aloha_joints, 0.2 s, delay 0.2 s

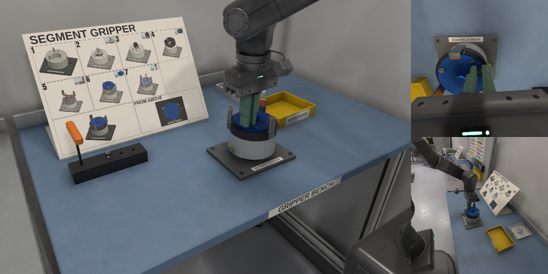R joints -29 25 98 0 57 -154, 452 143 119, 0 0 -100, -6 100 0, 9. Torso joints 438. Base. Camera -38 579 459, 72 -48 -51, -55 -84 1
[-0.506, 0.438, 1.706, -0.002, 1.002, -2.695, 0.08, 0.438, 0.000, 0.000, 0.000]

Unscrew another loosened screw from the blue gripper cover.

[-0.505, 0.438, 1.707, -0.003, 0.997, -2.691, 0.22, 0.438, 0.000, 0.000, 0.000]
